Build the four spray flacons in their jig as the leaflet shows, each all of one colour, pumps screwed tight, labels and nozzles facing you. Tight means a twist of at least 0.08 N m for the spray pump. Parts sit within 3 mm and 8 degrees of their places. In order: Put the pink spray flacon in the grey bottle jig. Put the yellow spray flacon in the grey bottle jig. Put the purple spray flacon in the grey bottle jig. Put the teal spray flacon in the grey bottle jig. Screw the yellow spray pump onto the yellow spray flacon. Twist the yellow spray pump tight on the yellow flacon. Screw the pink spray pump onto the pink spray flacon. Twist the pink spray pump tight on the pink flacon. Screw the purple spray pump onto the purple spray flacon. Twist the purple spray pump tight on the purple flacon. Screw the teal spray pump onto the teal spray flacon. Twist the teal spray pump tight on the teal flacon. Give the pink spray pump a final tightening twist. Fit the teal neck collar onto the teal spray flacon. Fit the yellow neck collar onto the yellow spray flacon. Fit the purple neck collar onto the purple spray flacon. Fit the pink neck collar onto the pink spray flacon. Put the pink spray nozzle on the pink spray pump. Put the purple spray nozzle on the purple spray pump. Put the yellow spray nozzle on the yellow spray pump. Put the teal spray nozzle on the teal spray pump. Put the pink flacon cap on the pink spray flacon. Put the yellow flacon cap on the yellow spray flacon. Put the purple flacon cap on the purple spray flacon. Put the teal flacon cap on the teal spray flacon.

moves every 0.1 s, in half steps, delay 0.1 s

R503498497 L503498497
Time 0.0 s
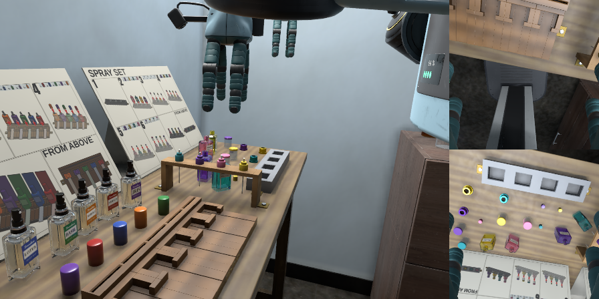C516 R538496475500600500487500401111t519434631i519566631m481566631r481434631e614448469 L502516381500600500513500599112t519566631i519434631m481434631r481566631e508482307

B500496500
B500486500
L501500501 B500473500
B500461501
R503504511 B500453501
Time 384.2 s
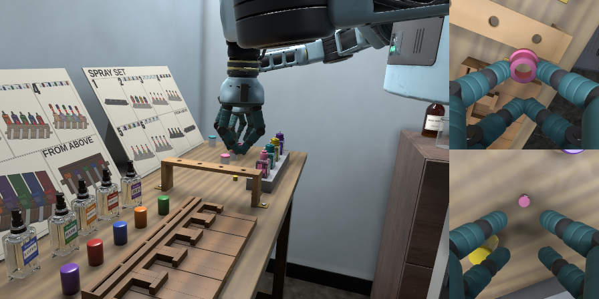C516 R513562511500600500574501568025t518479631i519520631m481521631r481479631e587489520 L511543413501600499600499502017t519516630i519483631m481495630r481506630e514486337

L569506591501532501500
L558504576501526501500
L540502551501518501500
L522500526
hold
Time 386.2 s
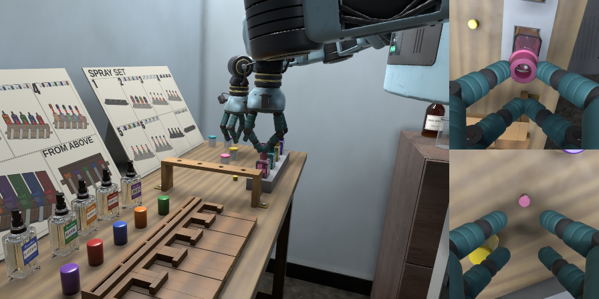C516 R513562511499600500574501568025t518479631i519520631m481521631r481479631e587489520 L525549437500600499598500479017t519516630i519483631m481495630r481506630e519489361

Lt500490497i500520491
hold
hold
hold
hold
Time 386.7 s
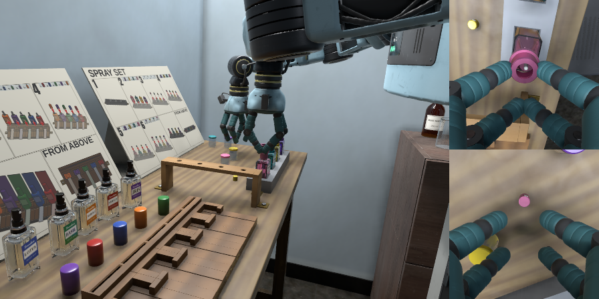C516 R513562511500600500574501568025t518479631i519520631m481521631r481479631e587489520 L525550437500600499598500479017t519517631i519484631m481495630r481506630e519489361

L501498496
hold
hold
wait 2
L503502497t500488495
L503504497
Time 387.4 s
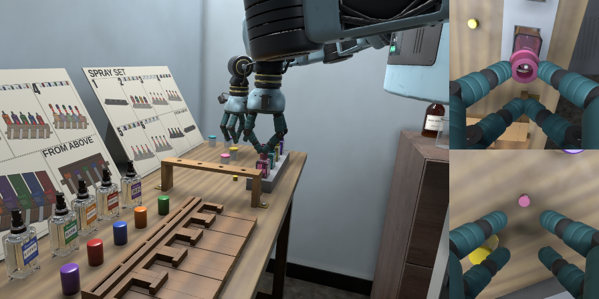C516 R513562511500600500574501568025t518479631i519520631m481521631r481479631e587489520 L525549437500600499598500479017t519517631i519484631m481495630r481506630e519489361

L503506497
L503508497
L503508497
L503508497
hold
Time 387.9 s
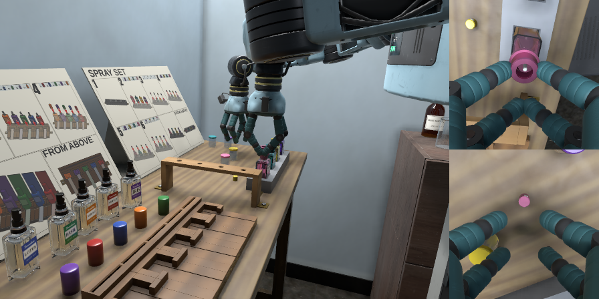C516 R513562511499600500574501568025t518479631i519520631m481521631r481479631e587489520 L525551437500600499598500479016t519516631i519484631m481495630r481506630e519490361

hold
hold
hold
L501502499t500483493i500526487m500522486r500478486
L501506499t500480491i500531483m500526482r500474482
L503510497t500479491m500527482r500473482
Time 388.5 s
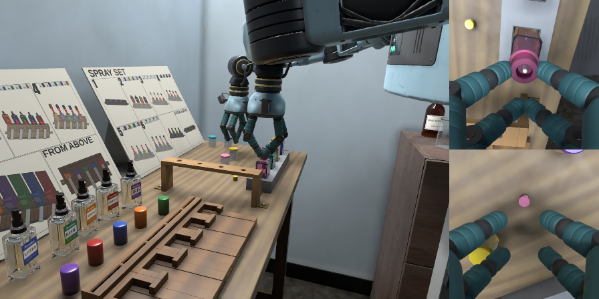C516 R513562511499600500574501568025t518479631i519520631m481521631r481479631e587489520 L525552437500600499598500479016t519516631i519484631m481495630r481505630e519490361

L503512497
L503512497t500480491
L500512497
L500510497
L500510497
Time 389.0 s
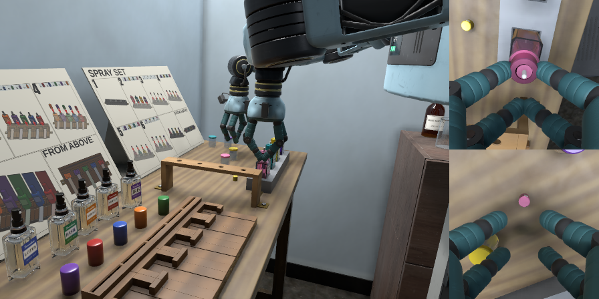C516 R513562511499600500574501568025t518479631i519520631m481521631r481479631e587489520 L525554437500600499598500479016t519516630i519484631m481495630r481505630e519491361

L500510497
L500512497
L501514496
L501516496
hold
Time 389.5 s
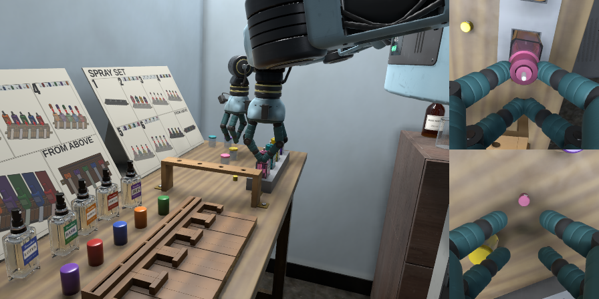C516 R513562511499600500574501568025t518479631i519520631m481521631r481479631e587489520 L526555437500600500598500479015t519515630i519484630m481495630r481505630e519491361

hold
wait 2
L501506496t500483493i500529485m500524485r500476485
L501502496t500485494i500526487m500522487r500478487
L501500496t500486495i500525488m500520488r500480488
L501498496t500486495i500524489m500519489r500481489
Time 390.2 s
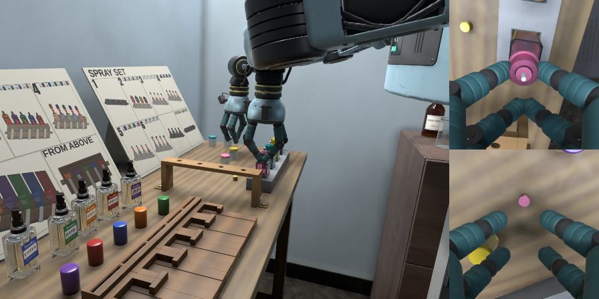C516 R513562511499600500574501568025t518479631i519520631m481521631r481479631e587489520 L526555437500600500598500479016t519516630i519484630m481495630r481505630e519491361

L501494496t500487496i500523490m500518490r500482490
L500492497i500522490
L500492497m500517490r500483490
L501494499500502500500i500521491r500483491
Lt500487495m500517491
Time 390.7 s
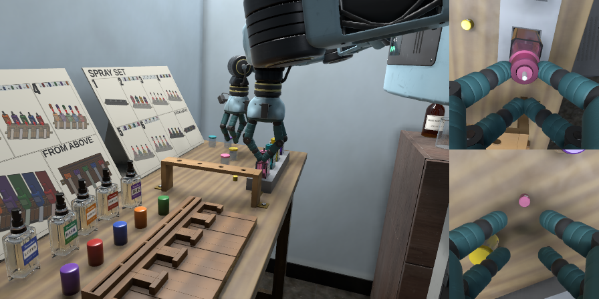C516 R513562511500600500574501568025t518479631i519520631m481521631r481479631e587489520 L525554437500600499598500479016t519516631i519484630m481495630r481505630e519491361

hold
hold
L501502499
L501504499
hold
hold
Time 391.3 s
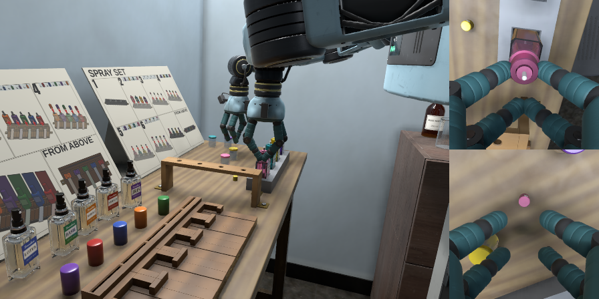C516 R513562511499600500574501568025t518479631i519520631m481521631r481479631e587489520 L525554437500600499598500478016t519516631i519484631m481495630r481505630e519491361

hold
Lt500490497i500515494m500513494r500488494
Lt500497499i500505498m500504498r500496498
Lt500501500i500499500m500499500r500501500
Lt500503500i500497500m500497500r500503500
Lt500505500i500496500m500495500r500505500
Lt500510500i500490500m500485500r500515500
Lt500506500i500493500m500485501r500515501
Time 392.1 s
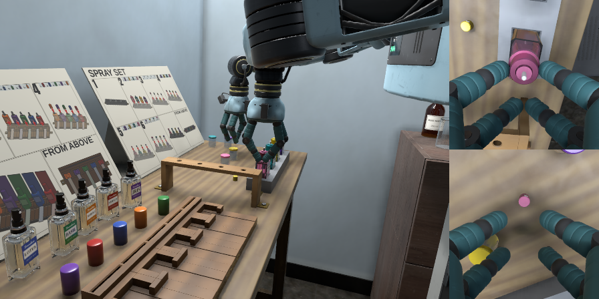C516 R513562511500600500574501568025t518479631i519520631m481521631r481479631e587489520 L525554437500600499598500478025t519521631i519480631m481490630r481510630e519491361

Lt500502500i500498500
Lm500494500
Lr500503500
hold
Lm500499500
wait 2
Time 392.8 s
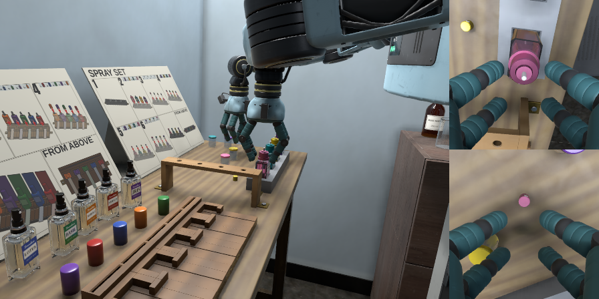C516 R513562511500600500574501568025t518479631i519520631m481521631r481479631e587489520 L525554437500600499598500478032t519524631i519476631m481476631r481524631e519491361

R500500497500504500500t500502499i500498499m500498499r500503499 L503488497
R500502497500510500500t500506499i500492498m500492498r500509498 L503476497
R498504496500516500500t500502499i500498499m500498499r500503499 L501458496
R498506496500522500500t500505499i500492498m500492498r500508498 L498446493500496500500
R496508496500524500500t500501500i500499500m500499500r500501500 L490440469500488500500
R497508497500526500500t500505499i500493498m500493498r500507498 L482440443500478500500
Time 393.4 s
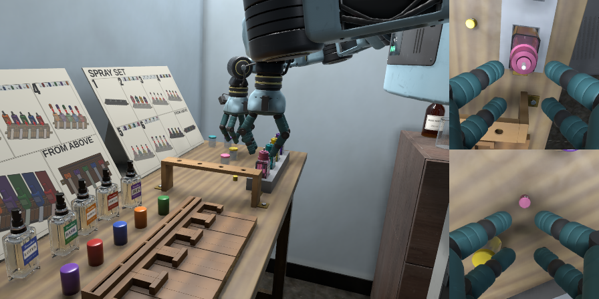C516 R512563511500600499579501562017t518483630i519516630m481516630r481485630e587490520 L525549437500600500598500478032t519524631i519476631m481476631r481524631e518489360

R497508497500524500500t500500501i500500501m500500501r500500501 L472446412500470500500
R498510496501520501500t500498501i500504502m500503502r500496502 L466452395500462500500
R501510496501514501500i500505502 L461458383499458499500
R503512497 L457462379499456499500
R503510497 L457464376499456499500
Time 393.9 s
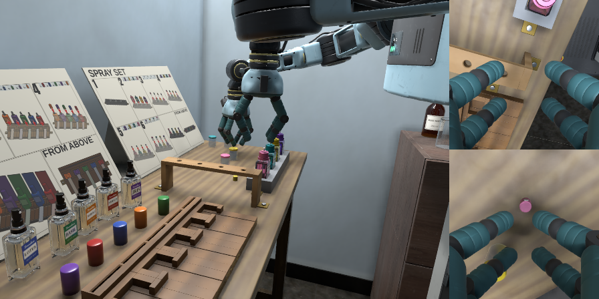C516 R512565511499600500587501549016t518483631i519515630m481515631r481485631e586491519 L519538421500600501600500499032t519524631i519476631m481476631r481524631e514484344

R503510497 L458464374499456499500
R501510499 L458462374499456499500
R501510499 L458462374497456500500
R501512499 L458466374496456499500
R501512499 L461472377496454499500
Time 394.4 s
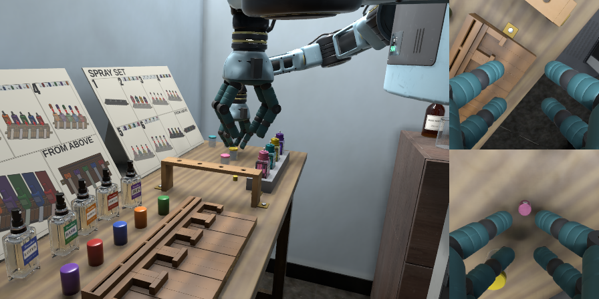C516 R512567511499600500588501548017t518483631i519517631m481516631r481483631e585492519 L510530396500600501595499530032t519524631i519476631m481476631r481524631e515481319

R501512499 L463478381499454499500
R501510499 L463484384499454499500
R501510499 L462488385499454499500
R503508497 L463490390499456499500
R503508497 L469492404497462500500
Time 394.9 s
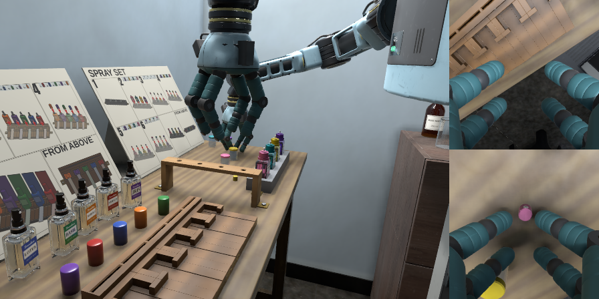C516 R512570511499600500588501548017t518483631i519517631m481516631r481483631e585493519 L501526372501600501581499558032t519524631i519476631m481476631r481524631e524479299

R501506499 L477494424499470501500
R503504500 L487496452499480501500
hold
hold
hold
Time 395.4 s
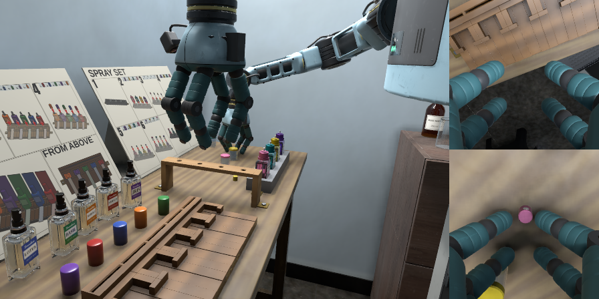C516 R512571510499600500588501548017t518483631i519517631m481516631r481483631e585494519 L496525358500600501568499574032t519524631i519476631m481476631r481524631e531478290

hold
R500502500
hold
R501504501
R501500501
hold
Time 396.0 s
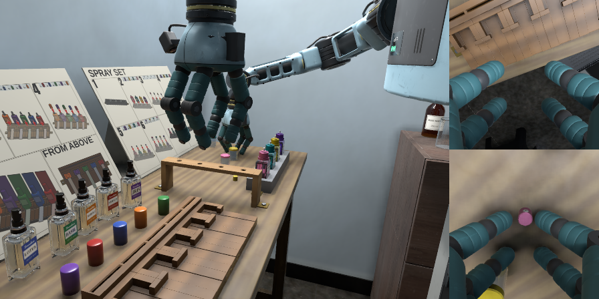C516 R512572511499600500588501548017t518483631i519517631m481516631r481483631e585494518 L496525358500600500567500574032t519524631i519476631m481476631r481524631e531478290

hold
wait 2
Rt500505500i500496500m500495500r500505500
R501500499
Rt500505500i500496500m500495500r500505500
Rt500505500i500496500m500495500r500505500
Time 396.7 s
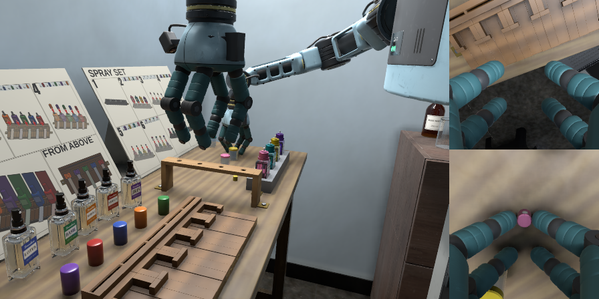C516 R512572511499600500588501548011t518487631i519514631m481513631r481487631e585494518 L496525358500600500567500574032t519524631i519476631m481476631r481524631e531478290

Rt501500500i500501500m500495500r500505500
Rt500499500i500501500m500495500r500505500
Rm500495500r500505500
Rt500504499i500495499m500497499r500503499
Rt500508498i500490497m500493496r500507496
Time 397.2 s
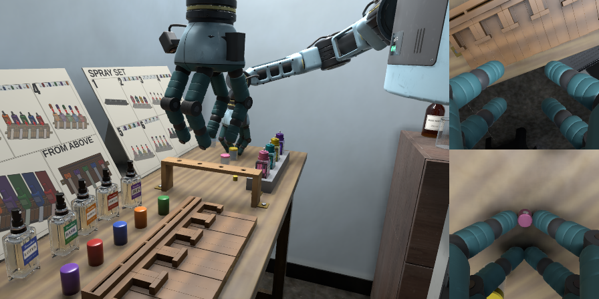C516 R512572511499600500588501548011t518487631i519514631m481507631r481493632e585494518 L496525358500600500567500574032t519524631i519476631m481476631r481524631e531478290

Rt500509496i500487495m500490494r500510494
Rt500508497
Ri500487495r500510495
Rm500491496
hold
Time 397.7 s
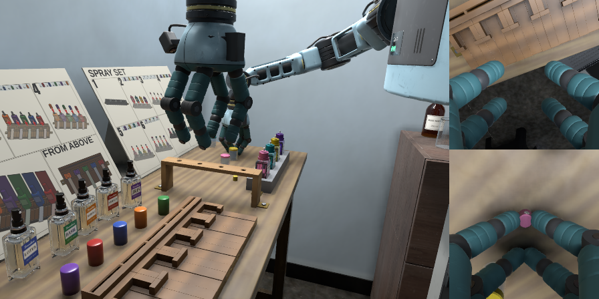C516 R512572511499600500588501548007t518490631i519513631m481506630r481494630e585494518 L496525358500600500567500574032t519524631i519476631m481476631r481524631e531478290

hold
hold
R501494499t500511495i500483492m500486493r500514493
R501486499i500482492m500485492r500515492
R501468499t500512495
R503450500500502500500m500485492r500515492
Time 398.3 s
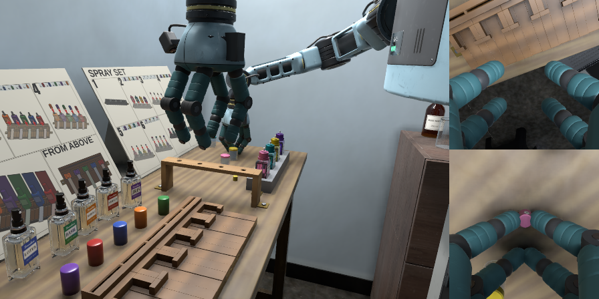C516 R512571511499600500588501548006t518490630i519512631m481505630r481494630e585494519 L496525358500600500567500574032t519524631i519476631m481476631r481524631e531478290

R503432494500506500500
R504426484500516500500
R504438460500536500500
R506456437499558499500
R505472421499574499500
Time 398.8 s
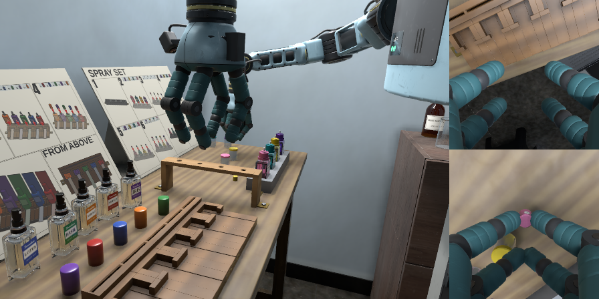C516 R512559507499600500593501536006t518490631i519512631m481505630r481494630e587490520 L496525358500600500567500574032t519524631i519476631m481476631r481524631e531478290

R504478414499580499500
R505480412500582500500
R508478412499582499500
R508480412499582499500
R506480411499582499500e468518487
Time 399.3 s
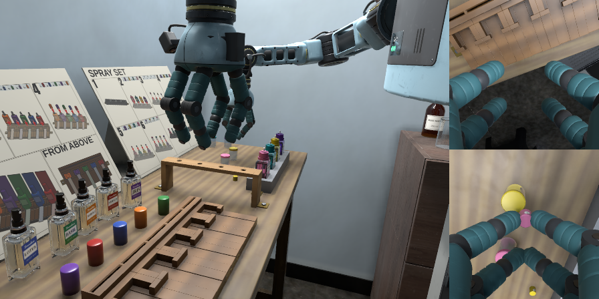C516 R513554490499600500598501481006t518490631i519512631m481505630r481494630e584492519 L496525358500600500567500574032t519524631i519476631m481476631r481524631e531478290

R506480411500582500500
R506480411500584500500
R505482409500584500500
R505482409499584499500t500511495i500481491
R504482411499582499500
